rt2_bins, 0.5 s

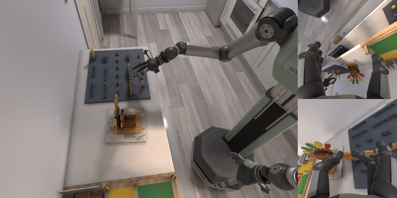R 548 -600 163, 89 -17 -43, -39 -76 -51, 18, tips 0 -19 145, 23 78 145, 0 17 146, -23 81 144. L 504 84 184, 10 -41 -91, 97 24 0, 126, tips 0 76 145, 23 -74 147, 0 -74 147, -23 -74 147. Base. Camera 909 57 954, -34 -48 -81, -85 53 4

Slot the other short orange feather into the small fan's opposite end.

0 178 183 128 158 113 124 249 128 128 128 128 128 128 128 128 128 128 128 128 128 128 128 128 128 128 0 128 128 128 128 128 128 128 128 128 128 128 128 128 128 128
